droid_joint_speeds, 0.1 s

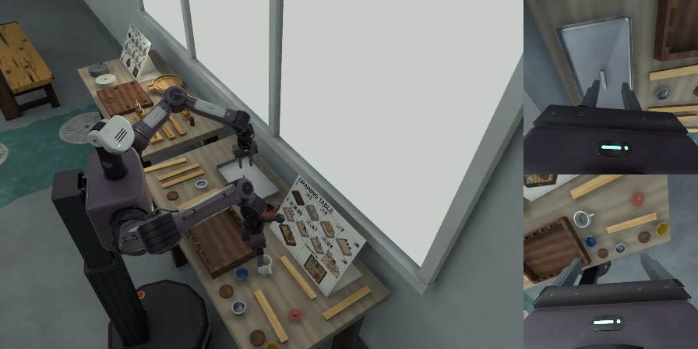R joints -23 141 29 106 -70 41 138, 462 -296 315, 0 0 -100, 0 -100 0, 110. L joints 116 36 -132 76 -68 26 -139, 577 300 165, 0 0 -100, -100 -5 0, 40. Torso joints 730. Base. Camera 266 -1087 1440, 20 70 -69, 96 -28 -1

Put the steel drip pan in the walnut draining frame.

[0.01, 0.00, 0.00, -0.01, -0.01, 0.01, -0.01, 0.00, -0.74, -0.02, 0.30, -0.83, 0.00, -0.13, 0.04, 0.63, -0.005, 0.000, 0.000, 0.00]
